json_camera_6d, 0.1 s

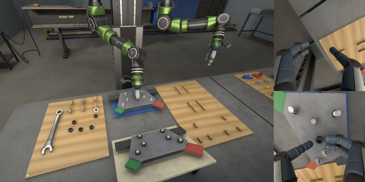R -3 37 729, -4 77 63, -8 -63 77, 29, tips 0 -24 129, 12 23 130, -12 22 131. L 478 -199 860, -4 77 64, -31 60 -74, 55, tips 0 37 146, 12 -35 146, -12 -36 146. Base. Camera 537, 4 -77 -63
{"right": {"position": [-0.003, 0.037, 0.729], "rotation": [-0.996, 0.021, -0.088, -0.081, -0.634, 0.769], "gripper": 0.029, "thumb": [0.000, -0.024, 0.129], "index": [0.012, 0.023, 0.130], "middle": [-0.012, 0.022, 0.131]}, "left": {"position": [0.478, -0.199, 0.860], "rotation": [0.950, 0.227, -0.213, -0.309, 0.597, -0.740], "gripper": 0.055, "thumb": [0.000, 0.037, 0.146], "index": [0.012, -0.035, 0.146], "middle": [-0.012, -0.036, 0.146]}, "base": [0.000, 0.000, 0.000]}

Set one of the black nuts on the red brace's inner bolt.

{"right": {"position": [-0.003, 0.038, 0.729], "rotation": [-0.958, 0.158, -0.241, -0.286, -0.619, 0.731], "gripper": 0.029, "thumb": [0.000, -0.025, 0.129], "index": [0.012, 0.022, 0.130], "middle": [-0.012, 0.022, 0.131]}, "left": {"position": [0.478, -0.199, 0.860], "rotation": [0.950, 0.225, -0.214, -0.309, 0.597, -0.740], "gripper": 0.055, "thumb": [0.000, 0.037, 0.146], "index": [0.012, -0.035, 0.146], "middle": [-0.012, -0.036, 0.146]}, "base": [0.000, 0.000, 0.000]}
